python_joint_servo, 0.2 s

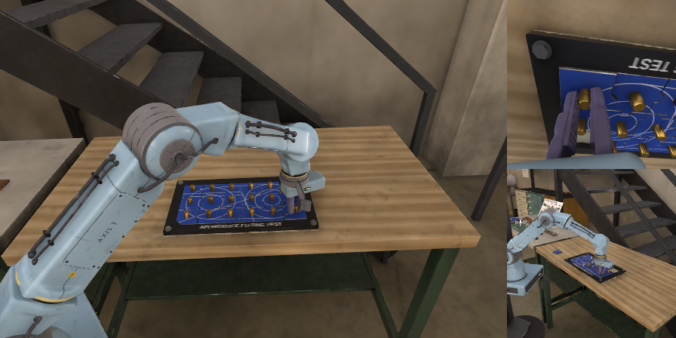R joints 10 44 8 75 -27 73 -91, 670 -53 35, 0 0 -100, -94 34 0, 13. Torso joints 450. Base. Camera 178 -485 594, 54 63 -56, 75 -66 -3
arm.servo_j([0.169, 0.767, 0.146, 1.304, -0.465, 1.266, -1.582])
arm.gripper.move(0.013)
torso.move(0.450)
base.move(0.000, 0.000, 0.000)

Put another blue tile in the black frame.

arm.servo_j([0.170, 0.769, 0.147, 1.313, -0.462, 1.251, -1.577])
arm.gripper.move(0.000)
